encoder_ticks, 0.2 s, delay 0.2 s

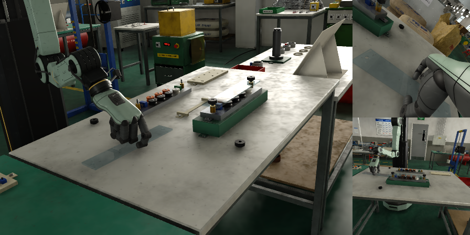R joints 14 1 107 10 -74 -15, 567 -67 4, -2 0 -100, 100 3 -2, 30, tips 22 23 131, 22 90 131, 8 54 76, -13 52 68. Torso joints 655. Base. Camera 1269 -639 435, -63 69 -37, 76 65 -6
2206,2060,3271,2157,1207,1873,30,22,23,131,22,90,131,8,54,76,-13,52,68,655,0,0,2048

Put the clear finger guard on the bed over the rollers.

2206,2062,3282,2157,1195,1875,15,22,28,130,23,85,130,8,54,76,-13,52,68,655,0,0,2048
